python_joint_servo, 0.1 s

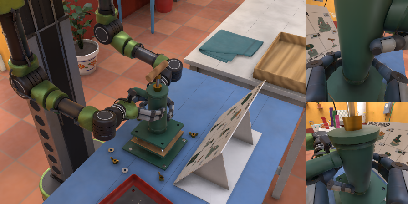R joints 1 -9 100 78 -103 8, 452 -8 983, 48 84 -27, 87 -50 1, 63, tips 0 -40 145, 12 40 147, -12 40 147. L joints 0 -9 89 77 -96 -1, 452 4 923, 53 -81 -26, -84 -55 0, 63, tips 0 40 145, 12 -40 147, -12 -39 147. Torso joints 710. Base. Camera 928 -741 1737, -42 64 -64, 84 54 -1
right.servo_j([0.026, -0.154, 1.744, 1.356, -1.790, 0.135])
right.gripper.move(0.063)
right.move_thumb(0.000, -0.040, 0.145)
right.move_index(0.012, 0.040, 0.147)
right.move_middle(-0.012, 0.040, 0.147)
left.servo_j([0.008, -0.156, 1.561, 1.347, -1.678, -0.026])
left.gripper.move(0.063)
left.move_thumb(0.000, 0.040, 0.145)
left.move_index(0.012, -0.040, 0.147)
left.move_middle(-0.012, -0.039, 0.147)
torso.move(0.710)
base.move(0.000, 0.000, 0.000)

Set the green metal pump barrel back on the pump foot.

right.servo_j([0.027, -0.156, 1.734, 1.359, -1.791, 0.133])
right.gripper.move(0.048)
right.move_thumb(0.000, -0.012, 0.137)
right.move_index(0.012, 0.016, 0.142)
right.move_middle(-0.012, 0.016, 0.142)
left.servo_j([0.009, -0.154, 1.544, 1.346, -1.675, -0.043])
left.gripper.move(0.049)
left.move_thumb(0.000, 0.012, 0.138)
left.move_index(0.012, -0.016, 0.142)
left.move_middle(-0.012, -0.017, 0.143)
torso.move(0.711)
